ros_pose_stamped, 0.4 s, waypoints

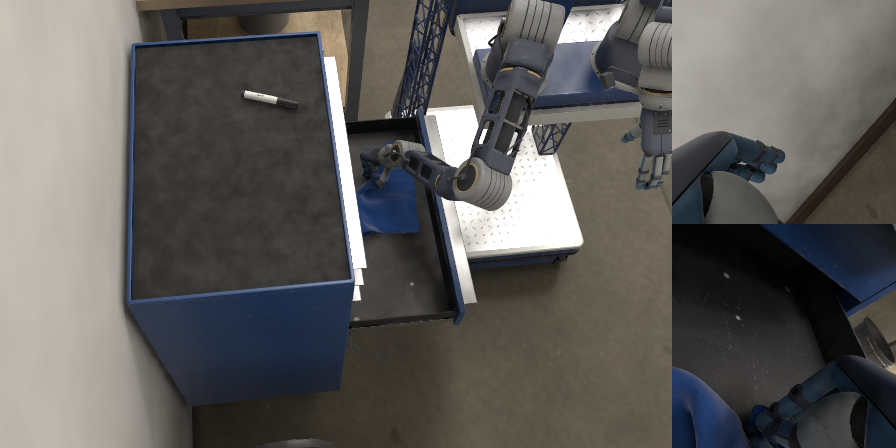R 195 -455 16, 0 0 -100, -79 -62 0, 0, tips 12 39 103, 19 37 104, 5 43 107, -11 38 102. L 617 -73 663, 0 0 -100, -100 0 0, 81, tips 13 10 103, 18 -89 104, 3 -89 105, -11 -90 102. Camera 1254 -731 1745, -46 8 -88, 12 99 3
right_pose: {position: {x: 0.1954, y: -0.4549, z: 0.0163}, orientation: {x: 0.899, y: -0.438, z: -0.001, w: 0.001}}
right_gripper: {position: 0.0000}
right_thumb: {thumb_x: 0.0117, thumb_y: 0.0393, thumb_z: 0.1031}
right_index: {index_x: 0.0185, index_y: 0.0373, index_z: 0.1039}
right_middle: {middle_x: 0.0048, middle_y: 0.0434, middle_z: 0.1068}
right_ring: {ring_x: -0.0106, ring_y: 0.0382, ring_z: 0.1025}
left_pose: {position: {x: 0.6167, y: -0.0731, z: 0.6635}, orientation: {x: 0.707, y: -0.707, z: -0.001, w: 0.001}}
left_gripper: {position: 0.0806}
left_thumb: {thumb_x: 0.0126, thumb_y: 0.0103, thumb_z: 0.1033}
left_index: {index_x: 0.0178, index_y: -0.0890, index_z: 0.1043}
left_middle: {middle_x: 0.0034, middle_y: -0.0895, middle_z: 0.1053}
left_ring: {ring_x: -0.0106, ring_y: -0.0901, ring_z: 0.1021}

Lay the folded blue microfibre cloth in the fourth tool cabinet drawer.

right_pose: {position: {x: 0.1688, y: -0.4682, z: 0.0148}, orientation: {x: 0.875, y: -0.484, z: -0.001, w: -0.001}}
right_thumb: {thumb_x: 0.0154, thumb_y: 0.0561, thumb_z: 0.0950}
right_index: {index_x: 0.0159, index_y: 0.0279, index_z: 0.0990}
right_middle: {middle_x: 0.0038, middle_y: 0.0340, middle_z: 0.1014}
right_ring: {ring_x: -0.0106, ring_y: 0.0389, ring_z: 0.1024}
left_pose: {position: {x: 0.6168, y: -0.0731, z: 0.6634}, orientation: {x: 0.707, y: -0.707, z: 0.000, w: 0.000}}
